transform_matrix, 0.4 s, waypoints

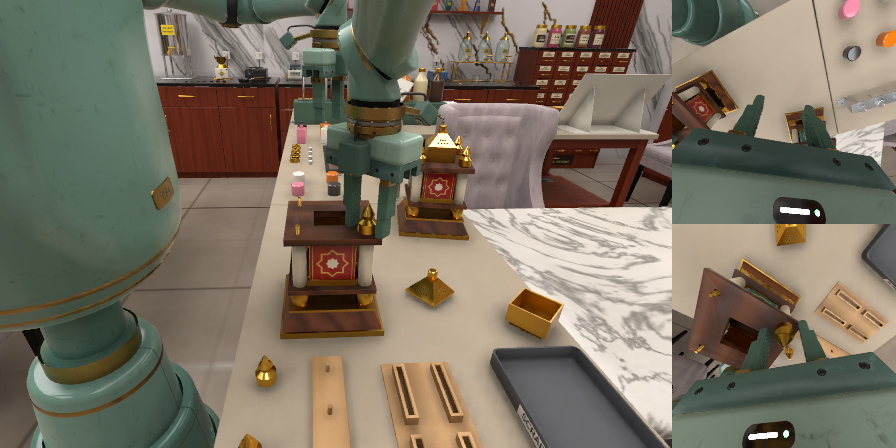R 400 -1 171, -1 1 -100, 70 -71 -1, 40. L 364 332 250, 0 0 -100, 57 82 0, 54. Base. Camera 325 -437 386, 7 89 -44, 100 -7 2
right matrix: 0.714 0.700 -0.006 0.400 0.700 -0.714 0.006 -0.001 0.000 -0.008 -1.000 0.171; gripper: 0.040
left matrix: -0.819 0.573 0.000 0.364 0.573 0.819 -0.003 0.332 -0.001 -0.003 -1.000 0.250; gripper: 0.054
base: 0.000 0.000 0.000

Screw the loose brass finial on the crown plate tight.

right matrix: 0.685 0.728 -0.007 0.400 0.728 -0.685 0.005 -0.002 -0.001 -0.008 -1.000 0.171
left matrix: -0.819 0.573 0.000 0.364 0.573 0.819 -0.003 0.332 -0.002 -0.003 -1.000 0.250
